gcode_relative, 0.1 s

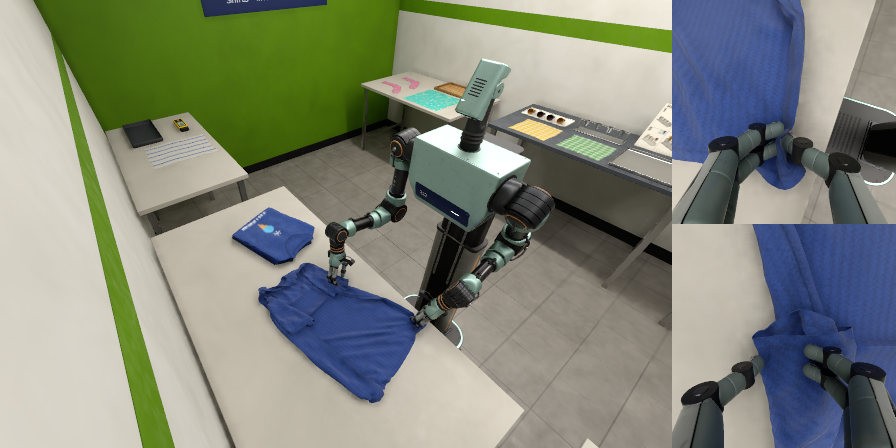R 408 -206 830, 8 18 -98, 93 34 14, 42, tips 0 -30 146, 12 30 146, -12 29 147. L 277 124 819, 31 -38 -87, -92 -34 -18, 0, tips 0 4 141, 12 -8 145, -12 -9 144. Base. Camera 907 470 1895, -44 -61 -67, -81 59 0

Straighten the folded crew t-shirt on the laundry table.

T1 G91 G1 X-0.1 Y0.1 Z-2.2 A0.0 B0.0 C0.0 S42.7
T1 M100 (middle) 0.0 1.0 0.0
